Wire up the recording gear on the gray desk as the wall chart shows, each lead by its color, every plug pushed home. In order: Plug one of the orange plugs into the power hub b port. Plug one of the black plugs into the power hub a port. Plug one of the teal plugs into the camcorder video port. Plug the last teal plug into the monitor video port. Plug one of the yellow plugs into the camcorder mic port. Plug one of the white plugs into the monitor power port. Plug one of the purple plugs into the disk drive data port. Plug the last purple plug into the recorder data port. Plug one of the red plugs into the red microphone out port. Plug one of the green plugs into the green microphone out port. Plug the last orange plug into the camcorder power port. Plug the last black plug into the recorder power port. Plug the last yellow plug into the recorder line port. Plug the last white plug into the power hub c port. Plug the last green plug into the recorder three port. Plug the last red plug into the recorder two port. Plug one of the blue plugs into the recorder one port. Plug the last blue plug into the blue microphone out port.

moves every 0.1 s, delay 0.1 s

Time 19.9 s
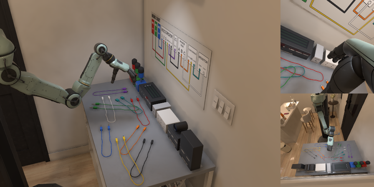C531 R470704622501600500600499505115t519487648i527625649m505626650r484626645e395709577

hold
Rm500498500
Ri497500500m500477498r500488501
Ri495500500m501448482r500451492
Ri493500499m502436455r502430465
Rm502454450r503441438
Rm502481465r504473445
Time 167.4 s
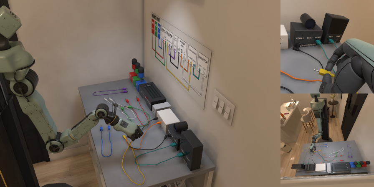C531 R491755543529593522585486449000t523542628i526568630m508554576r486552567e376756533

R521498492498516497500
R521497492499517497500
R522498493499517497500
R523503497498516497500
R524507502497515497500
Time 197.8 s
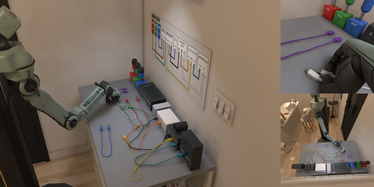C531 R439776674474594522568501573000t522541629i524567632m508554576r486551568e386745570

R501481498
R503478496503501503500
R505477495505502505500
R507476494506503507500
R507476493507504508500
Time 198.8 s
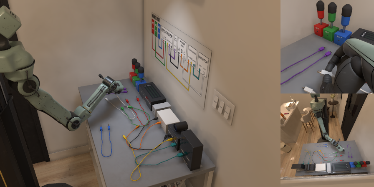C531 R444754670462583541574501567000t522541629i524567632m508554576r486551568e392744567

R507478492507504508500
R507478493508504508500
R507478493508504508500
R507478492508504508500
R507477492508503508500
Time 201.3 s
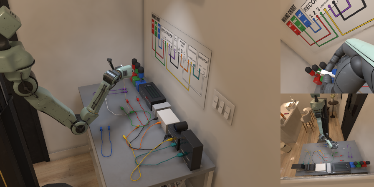C531 R468690643471530591596506529000t522542629i524567632m508554576r486551568e406741556

R509479488504505502500
R508479489504505501500
R508479489504505501500
R509480489503505502500
R509480489503505502500
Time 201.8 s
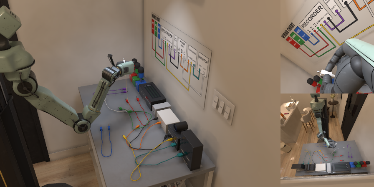C531 R473678637479522595598508520000t522542629i524567632m508554576r486551568e411738555

R508480489504505501500
R508482490504505501500
R507484491503504501500
R504488494502503501500
R502493497501502501500
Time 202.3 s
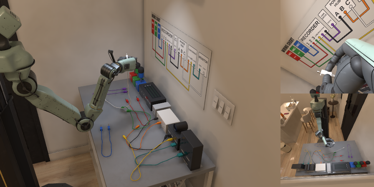C531 R477668632487516598599509512000t522542629i524567632m508554576r486551568e415735555

R501497499
hold
hold
hold
hold
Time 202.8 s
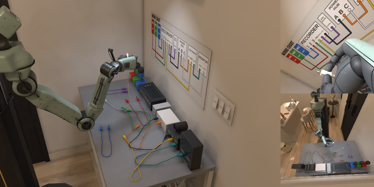C531 R479665630489514598599510510000t522542629i524567632m508554576r486551568e416734555

R499498501
R498496503
R497492506501500500500
R496489509
R495486511501500500500
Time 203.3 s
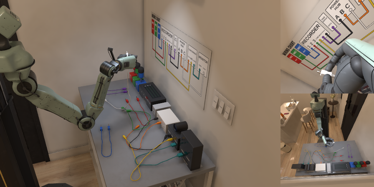C531 R478664632489514598599510510000t522542629i524567632m508554576r486551568e417733556

R494485512
R493485512501501500500
R493484512
R494484513501500500500
R494485513
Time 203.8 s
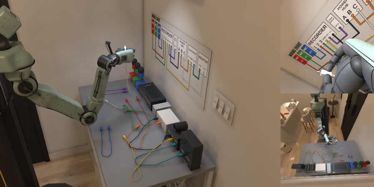C531 R475656638489512599599510509000t522542629i524567632m508554576r486551568e419729563

R494486512502500500500
R494484512
R493484512501500500500
R493484512501500501500
R494484512
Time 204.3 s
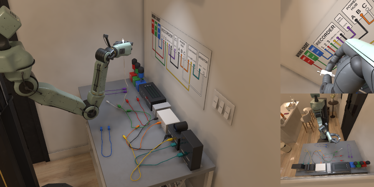C531 R471647646489510599599510510000t522542629i524567632m508554576r486551568e421723570

R495484512501500500500
R495483511502500500500
R495483509
R495482507501501500500
R496481506
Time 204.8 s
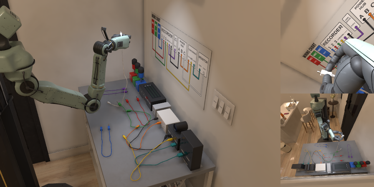C531 R468638652489507599599510510000t522542629i524567632m508554576r486551568e423717577

R496481504500502500500
R497479503
R497479503501501500500
R497479503501501500500
R498479503
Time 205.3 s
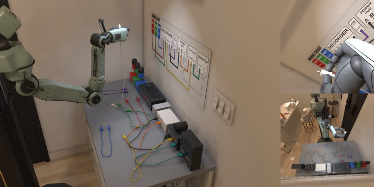C531 R466626655491506599599510508000t522542629i524567632m508554576r486551568e426708583

R498479503500502500500
R497479502
R496479503501501500500
R497479503501501500500
R498479503
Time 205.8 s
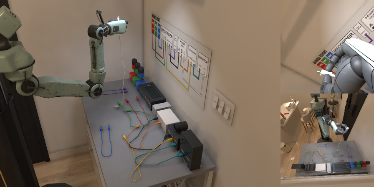C531 R465615656494505600599510506000t522542629i524567632m508554576r486551568e428698589

R498479503500502500500
R497479503501502500500
R496479503501501500500
R497480502501501500500
R498482502500502500500
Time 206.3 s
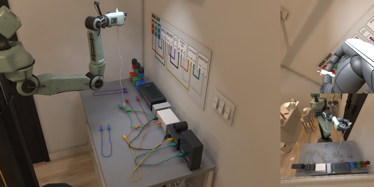C531 R464603658496504600599511504000t522542629i524567632m508554576r486551568e429688594

R499484502
R498488502
R498493501501500500500
hold
R500499499
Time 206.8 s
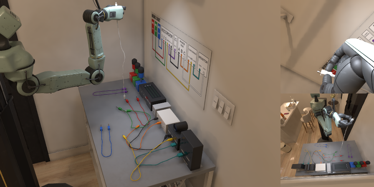C531 R463596659498504600599511502000t522542629i524567632m508554576r486551568e429681597

hold
hold
hold
R500500500
hold
